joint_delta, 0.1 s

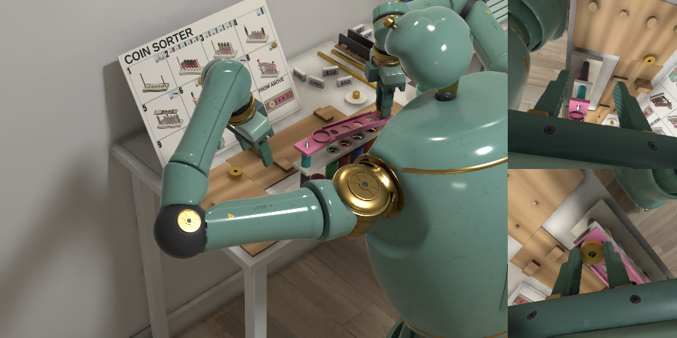R joints 110 33 -71 131 -120 131 172, 371 -111 151, -1 0 -100, -87 49 1, 27. L joints 128 76 -80 130 162 -113 9, 373 250 210, 0 -34 -94, 100 0 0, 55. Torso joints 184. Base. Camera -605 1068 1241, 59 -49 -64, -64 -77 0

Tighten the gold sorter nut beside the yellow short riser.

R500502501500501500500497 B500500500
